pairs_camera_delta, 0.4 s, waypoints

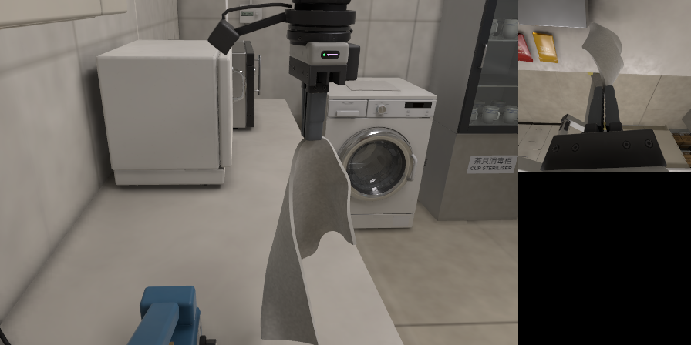R 58 -50 443, -2 92 40, -22 -39 89, 3. Camera 461, 1 -92 -40

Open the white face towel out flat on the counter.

position x=+0 y=+0 z=+0 grip=+2
